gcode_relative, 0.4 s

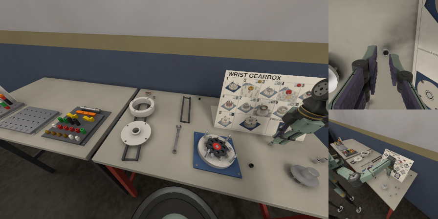R 617 -423 63, 0 0 -100, 100 -5 0, 18. Base. Head 12 42. Camera 238 17 488, 73 15 -67, 21 -98 0

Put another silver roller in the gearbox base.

G91 G1 X2.8 Y0.0 Z-6.6 A0.1 B0.1 C0.0 S26.6
